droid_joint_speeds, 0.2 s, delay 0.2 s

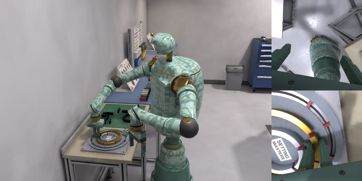R joints 72 23 -98 69 101 -82 11, 510 -155 889, -1 0 -100, 88 -47 -1, 12. L joints 56 69 -65 129 108 -109 108, 337 297 1024, 0 0 -100, 27 -96 0, 110. Torso joints 436. Base. Camera 634 1437 1804, -24 -91 -35, -96 26 -3

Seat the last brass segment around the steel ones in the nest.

[-0.01, -0.01, 0.00, -0.02, 0.01, 0.00, -0.01, 0.77, 0.00, 0.00, 0.00, 0.00, 0.00, 0.00, 0.00, 0.00, 0.000, 0.000, 0.000, 0.00]
